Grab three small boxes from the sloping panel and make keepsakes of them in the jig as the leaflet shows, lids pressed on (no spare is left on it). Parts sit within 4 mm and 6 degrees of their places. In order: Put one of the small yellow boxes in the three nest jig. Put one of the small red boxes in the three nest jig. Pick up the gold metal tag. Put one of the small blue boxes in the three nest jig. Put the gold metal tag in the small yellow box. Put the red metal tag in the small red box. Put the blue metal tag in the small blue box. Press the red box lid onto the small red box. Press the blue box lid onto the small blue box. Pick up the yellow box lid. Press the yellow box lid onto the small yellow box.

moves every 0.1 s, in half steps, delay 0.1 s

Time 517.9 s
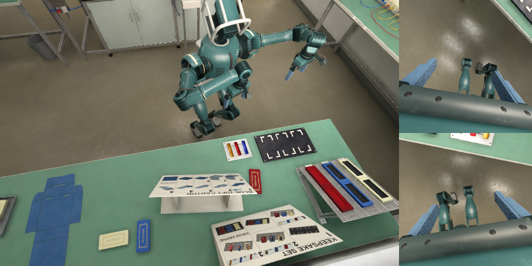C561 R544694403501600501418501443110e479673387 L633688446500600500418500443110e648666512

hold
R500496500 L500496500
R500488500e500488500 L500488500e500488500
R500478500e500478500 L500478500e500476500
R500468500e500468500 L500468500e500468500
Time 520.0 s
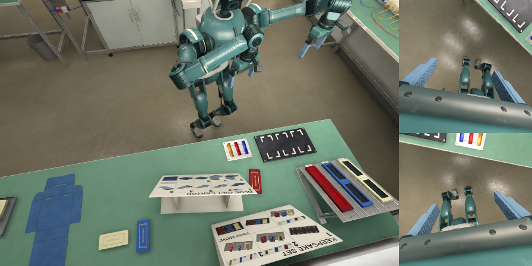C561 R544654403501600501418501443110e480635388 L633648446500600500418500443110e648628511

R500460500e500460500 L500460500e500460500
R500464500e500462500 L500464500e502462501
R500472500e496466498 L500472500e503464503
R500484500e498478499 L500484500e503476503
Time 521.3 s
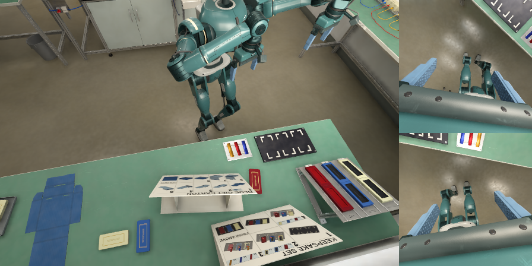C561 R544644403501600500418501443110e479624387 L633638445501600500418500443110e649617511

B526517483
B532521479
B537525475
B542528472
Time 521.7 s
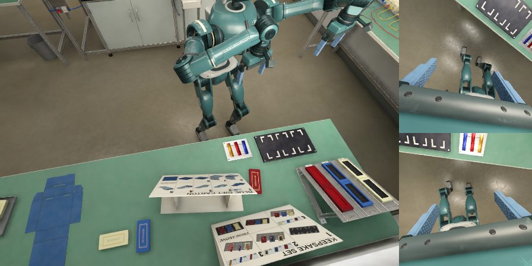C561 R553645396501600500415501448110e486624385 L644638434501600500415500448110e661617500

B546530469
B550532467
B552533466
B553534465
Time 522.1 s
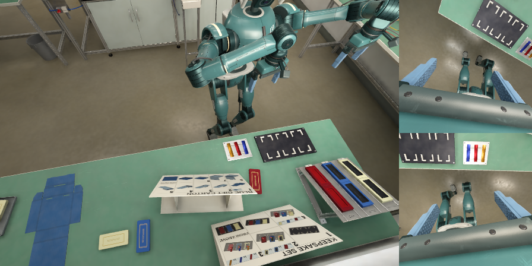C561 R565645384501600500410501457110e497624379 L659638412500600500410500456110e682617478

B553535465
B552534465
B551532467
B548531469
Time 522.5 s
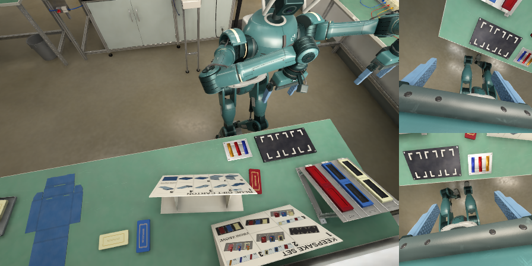C561 R578645369501600500406501467110e509624372 L674639387500600500406500466110e704617449

B543528471
B538525474
B532522478
B527518482
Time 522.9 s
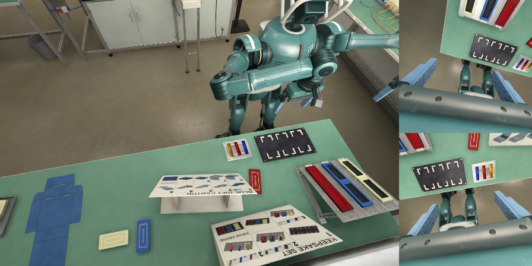C561 R586645356501600500403501475110e519624364 L684639366500600500403500475110e720617424

B520513487
B513508492
B505504496
hold
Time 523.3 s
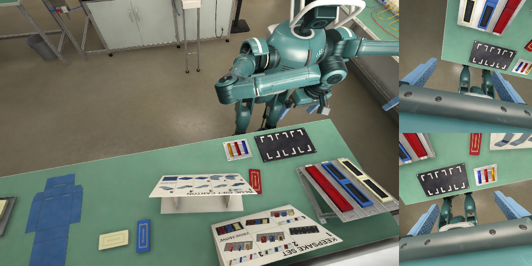C561 R590645350501600500402501478110e523624360 L688639356500600500402500478110e727617411

hold
hold
R501500498
hold
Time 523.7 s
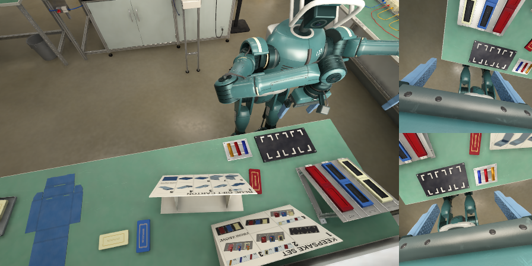C561 R589645350501600500402501478110e523624361 L687638357500600500402500478110e727617411

hold
R519520491496500498466e504492502 L504532491496500498466e509502510
R539544480492500499500e508484501 L510566478490500498500e516504522
R553562473490500498500e517478501 L514588469487500499500e519514521
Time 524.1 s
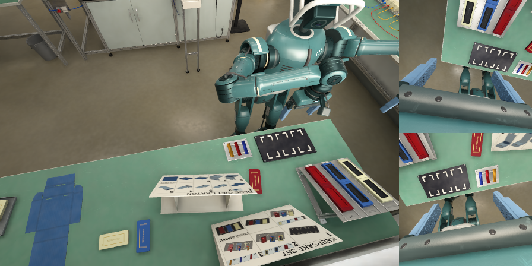C561 R592648349502600498402501478100e524623361 L688643355501600498402501478105e727617412

R559570469488500497500e527486494 L516598463486500498500e519528511
R560574467488500497500e536504483 L515602461486500496500e518540504
R562576468488500497500 L515602461486500496500e516548498
R562576468488500497500 L515602461484500497500
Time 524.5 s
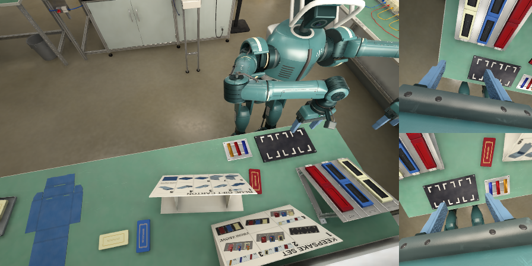C561 R605663342503599490402500478076e530621359 L691665347503599487402501478076e731622415

R562576468486500496500 L515602461484500497500
R564576469486500496500 L515600461484502497500
R565574467487500494500 L515598461484502497500
R565574467487502494500 L514600463486500496500
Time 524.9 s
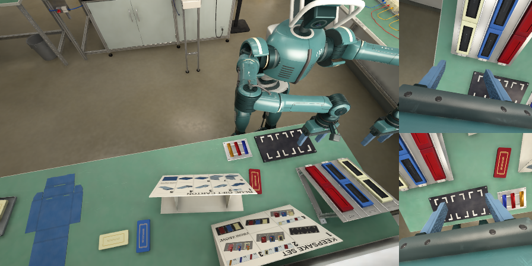C561 R619680335505598481402500478076e541627354 L695688338505597476402500479076e734633414

R563574466488502497500 L514604463486500496500e498540488
R562572468488500497500e558544488 L512602462484500497500e497538488
R561572470486500496500 L513596464484500497500e495540487
R564574469486500496500 L512582473486500496500
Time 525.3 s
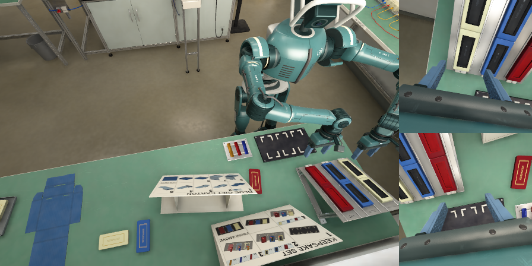C561 R633696328507596472402500479076e553635351 L698710330508594466402500479076e733642411

R566572468486500496500 L509562480490500498500
R562574468489500495500 L505534489
R556574468489500495500 L502510496
R539566471
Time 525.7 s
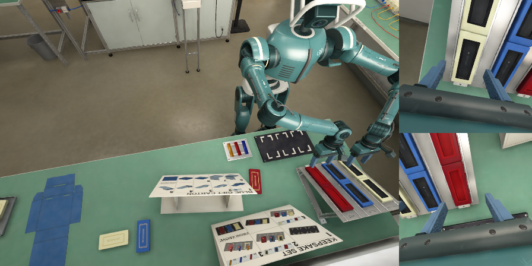C561 R646712321509593464402501479076e568645351 L699722326509591460402500479076e732649409

R520552478495500498500
R507530488
hold
hold
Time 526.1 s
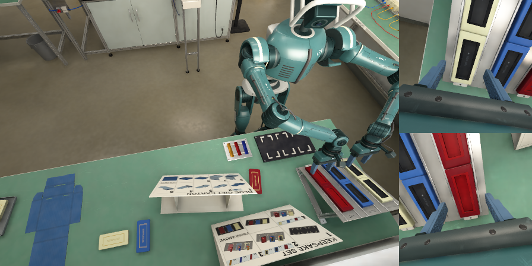C561 R650721317510591460402501478076e574652352 L699722326509591460402500479076e732649409

R500500500
R501504498 L501502498
R503516493502502501500 L500516491
R505528485 L497532486
R505530485 L500534485
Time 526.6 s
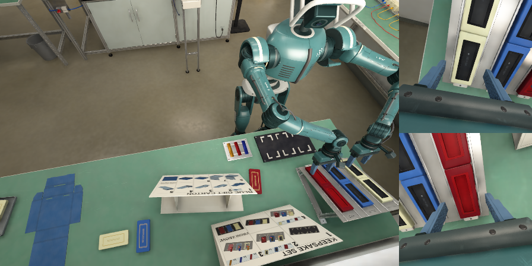C561 R650723316509591461402501479076e575653353 L699723326509591460402500479076e732650408

R503526488 L503526488
R503520493 L502520490
R503516493 L501518492
R502510496 L501510494
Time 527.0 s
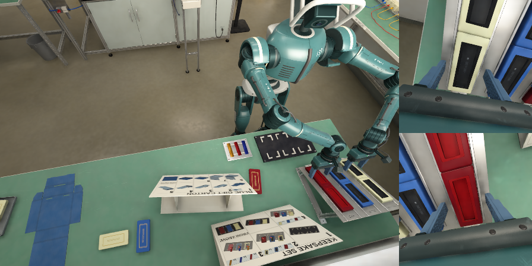C561 R651729313509592461402501479076e578656354 L699729323509591460402500479076e730653406

hold
R500500500
R498500499500500500467 L499500502500500500467
hold
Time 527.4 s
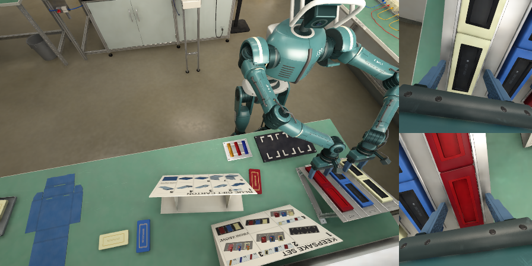C561 R652730313509592461402501479076e578657354 L700730322509591460402500479076e729654405

hold
hold
hold
hold
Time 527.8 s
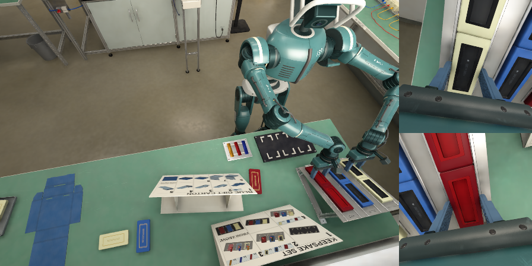C561 R651730313509592461402501479054e578657354 L699731322509591460402500479054e729654405

hold
hold
R495476511502500501500 L497478512e508484508
R487454525 L488458527e515470515
R467458547506500501500 L466462548506498501500
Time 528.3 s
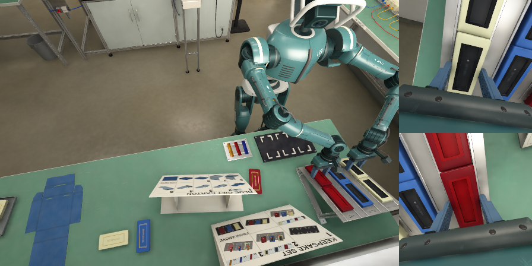C561 R651727314509592462402501479054e577656354 L699727324509591460402500479054e730652406

R445478561514500504500 L445480561514500504500
R433498563517500505500 L430500565518500504500
R428516565520500504500 L423514567518500504500
R427520568520500504500 L423520567518500504500
